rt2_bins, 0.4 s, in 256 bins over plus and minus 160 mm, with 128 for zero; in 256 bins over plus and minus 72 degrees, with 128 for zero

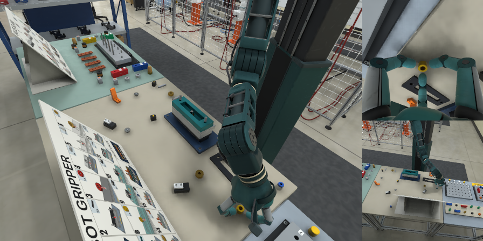R 219 454 7, 0 0 -100, 65 -76 0, 32, tips 0 -24 137, 21 12 136, -21 12 136. Base. Camera 431 658 551, -13 -72 -68, -99 14 4

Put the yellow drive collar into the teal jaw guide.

0 128 128 128 129 128 129 220 128 131 128 125 126 128 131 126 128 128 128 128
